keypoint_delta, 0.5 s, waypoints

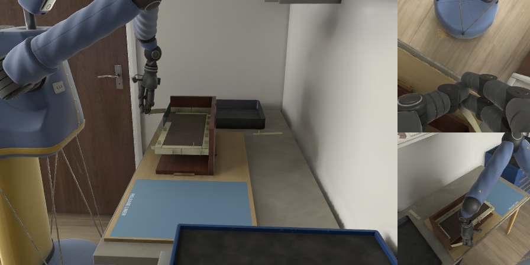R -246 487 1650, -17 99 2, -43 -9 90, 0, tips 0 -4 175, 15 6 177, -15 6 177. Base. Camera 649, 0 34 94, 100 0 0

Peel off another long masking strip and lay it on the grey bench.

R500495501499499499499499499t500507497i500495498m500493497 B500500500
